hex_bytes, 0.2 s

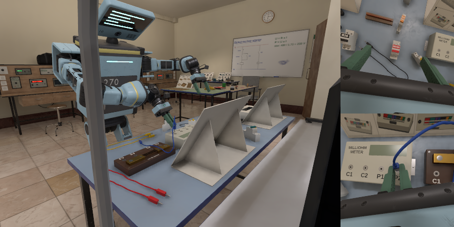R 10 280 902, 56 77 -31, -49 0 -87, 11. L 224 146 1219, 36 87 -34, -69 0 -72, 110. Base. Camera 390, 0 24 97, 100 1 0

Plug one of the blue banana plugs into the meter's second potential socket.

7F17EF82B800800800FF6800800800800800800000800800800
